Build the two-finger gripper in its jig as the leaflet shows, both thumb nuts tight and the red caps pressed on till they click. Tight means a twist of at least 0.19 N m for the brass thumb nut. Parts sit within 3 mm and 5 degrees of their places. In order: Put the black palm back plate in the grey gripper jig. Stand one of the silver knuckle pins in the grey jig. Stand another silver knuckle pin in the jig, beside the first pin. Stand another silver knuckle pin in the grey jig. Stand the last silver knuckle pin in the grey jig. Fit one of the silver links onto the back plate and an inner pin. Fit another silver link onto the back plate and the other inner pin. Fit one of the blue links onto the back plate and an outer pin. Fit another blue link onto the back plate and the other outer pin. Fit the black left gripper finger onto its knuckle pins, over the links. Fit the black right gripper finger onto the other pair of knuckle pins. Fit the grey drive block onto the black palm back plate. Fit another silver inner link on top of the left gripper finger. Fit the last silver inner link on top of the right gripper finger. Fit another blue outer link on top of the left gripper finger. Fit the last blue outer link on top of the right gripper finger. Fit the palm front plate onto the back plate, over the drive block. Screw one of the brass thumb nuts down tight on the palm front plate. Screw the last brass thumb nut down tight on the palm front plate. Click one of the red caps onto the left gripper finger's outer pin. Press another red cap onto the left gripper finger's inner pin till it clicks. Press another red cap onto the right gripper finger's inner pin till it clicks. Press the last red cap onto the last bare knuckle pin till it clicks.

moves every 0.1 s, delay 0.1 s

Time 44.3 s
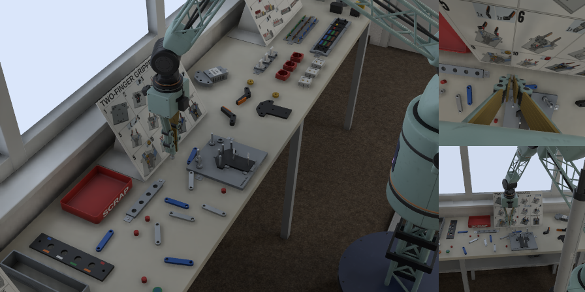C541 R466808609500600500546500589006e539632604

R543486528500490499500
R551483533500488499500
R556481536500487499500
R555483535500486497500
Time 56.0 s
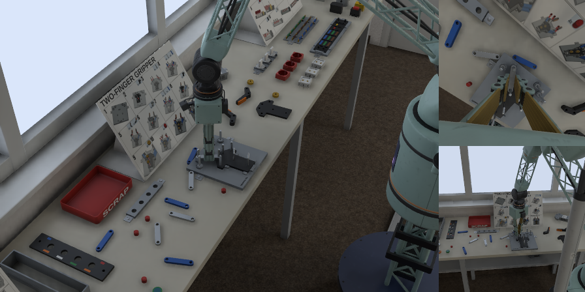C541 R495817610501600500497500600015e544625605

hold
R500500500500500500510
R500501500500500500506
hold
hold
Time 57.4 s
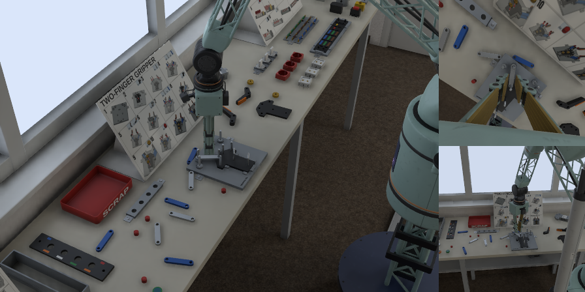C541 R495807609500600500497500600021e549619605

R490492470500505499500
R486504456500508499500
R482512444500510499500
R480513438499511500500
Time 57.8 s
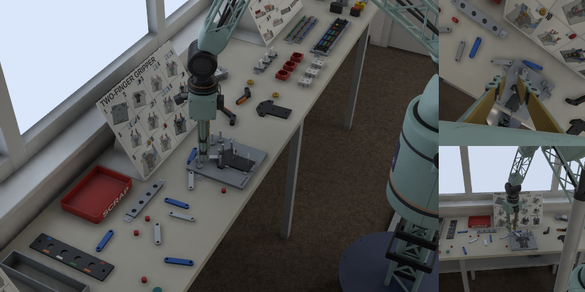C541 R491805595500600501507499600034e551617597

R480513436499511501500
R480514436499511501500
R481514437499510501500
R481513440498510501500
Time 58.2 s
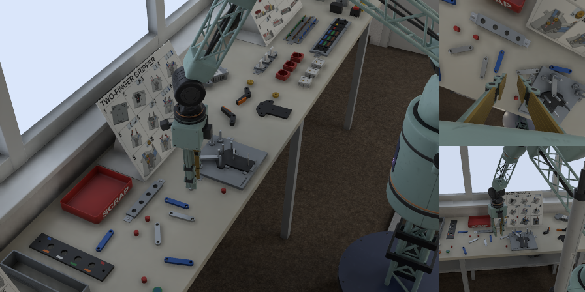C541 R482810569501600501523498597034e545625579

R484511449498508501500
R487509460498507501500
R492507475
R495505487498502502500
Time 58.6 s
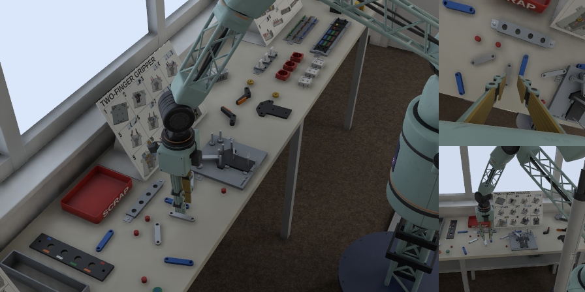C541 R476814550502600502534498594034e542633565

hold
hold
hold
R500500500
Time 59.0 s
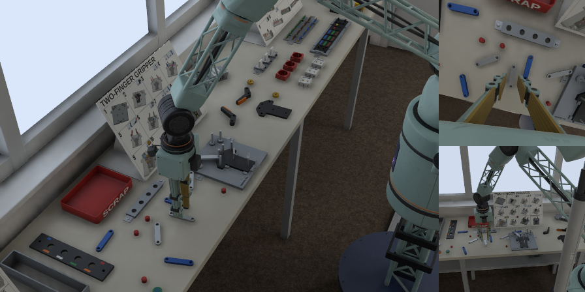C541 R475815548500600500534500594034e541634563

hold
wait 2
R500503500
R500507500
R500514500
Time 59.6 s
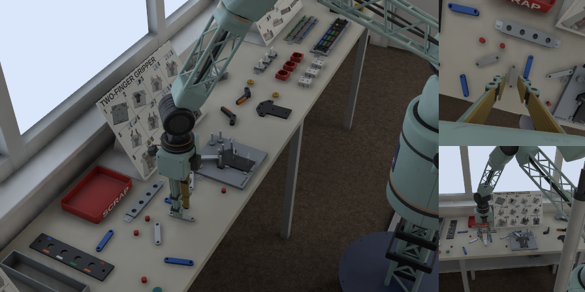C541 R475815548500600500534500594034e541634563

R500517500
R500515500
R500508500
R501503500
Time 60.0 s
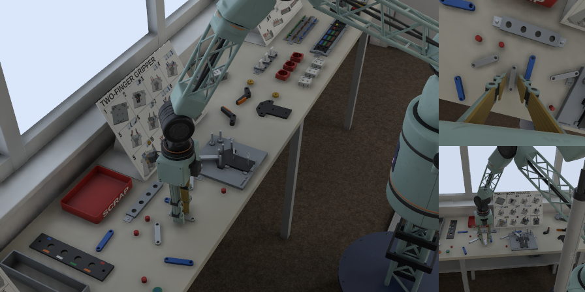C541 R475822548500600500534500594034e539638563

hold
hold
R500500500500501500466
hold
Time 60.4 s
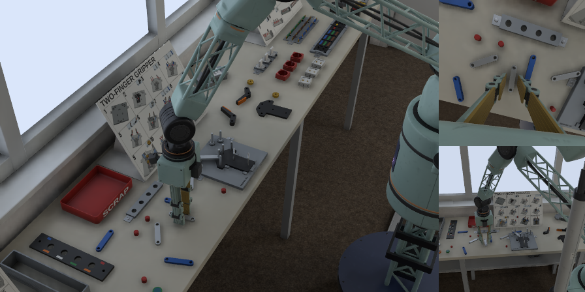C541 R475822548500600500534500594034e538639563

R499500500500500500500
hold
hold
hold
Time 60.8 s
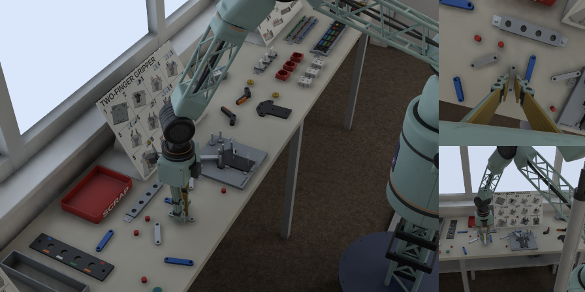C541 R475822548500600500535500594015e538639563

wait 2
R501495500
R501488501
R501480503500501500500
R502477508500502499500
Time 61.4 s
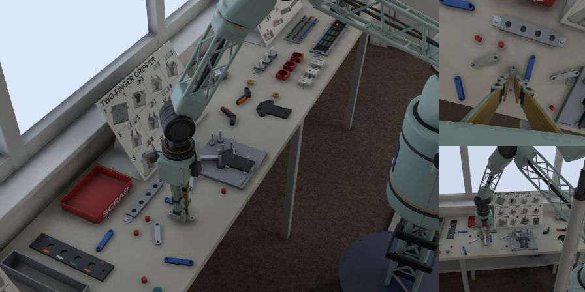C541 R475820548500600500535500594015e539637563

R506481519500505499500
R511487533500508499500
R516490548500512500500
R520488558500514499500
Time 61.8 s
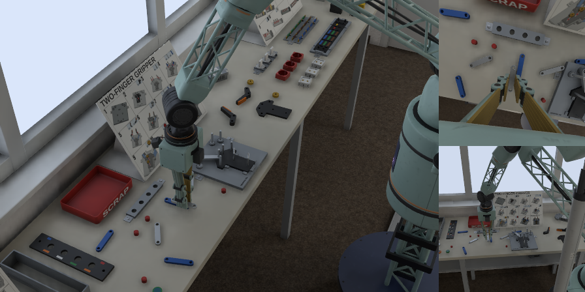C541 R478813556500600500541500591015e543630568

R522487563500516499500
R523487565501516498500
R523487565501516498500
R523487565502516498500
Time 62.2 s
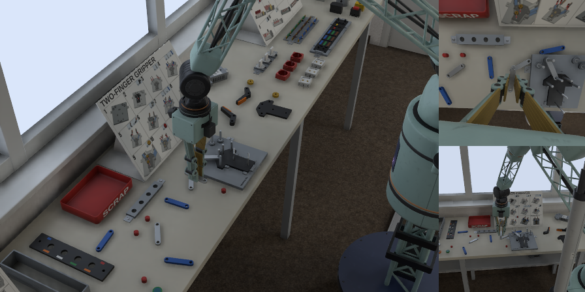C541 R487808580499600498560502580015e547621586

R522487565502516499500
R522488563502516499500
R520492558502515498500
R517498550502513498500
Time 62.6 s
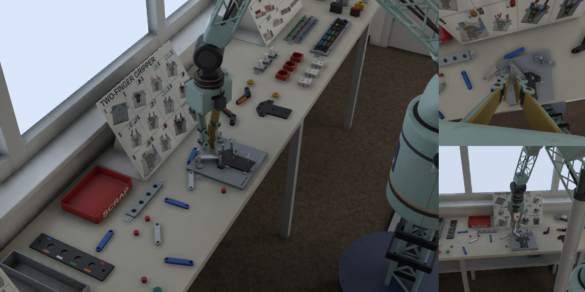C541 R497802607499600498576502564015e554614604

R512507536502509498500
R507511522502505499500
R503509510
R501504503
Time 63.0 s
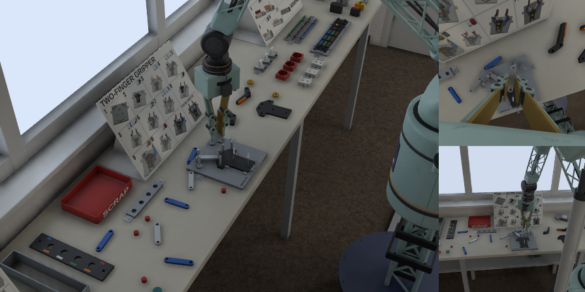C541 R502804622500600498585501553015e555614615

R500500500501500500500
hold
hold
hold
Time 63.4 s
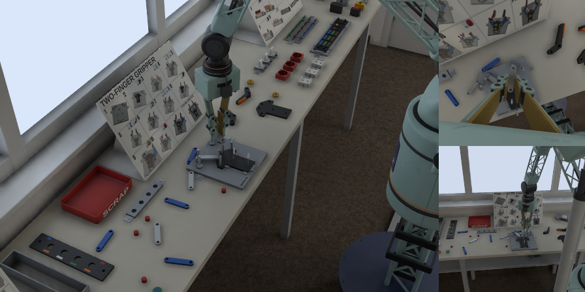C541 R503805623500600500585500553015e554615614

hold
R500502500
R500504499
R500505499
R500505499
R500506500
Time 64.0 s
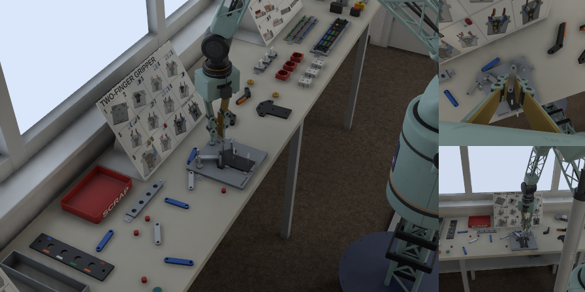C541 R503806623501600500585500553015e553616615

R500508500
R500511500
R500515500
R500517500
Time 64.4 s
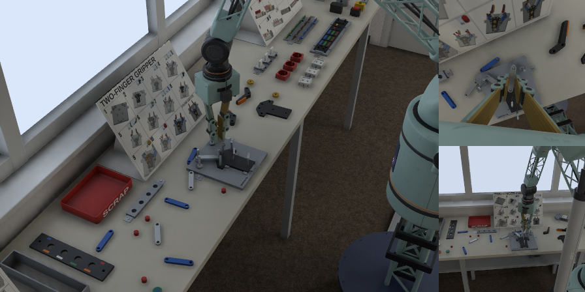C541 R503809623500600500585500553015e552618615

R500517500
R500513500
R500510500
R500505500
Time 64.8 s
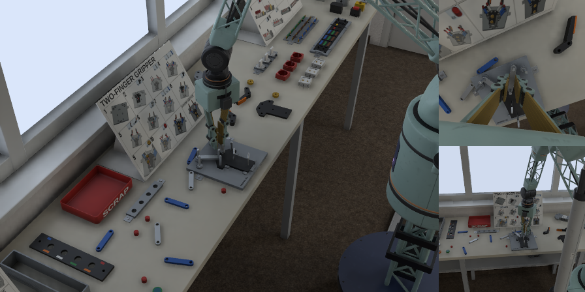C541 R503816623501600500585500553015e548623615

hold
hold
R500501500500500500510
R500501500500500500506
hold
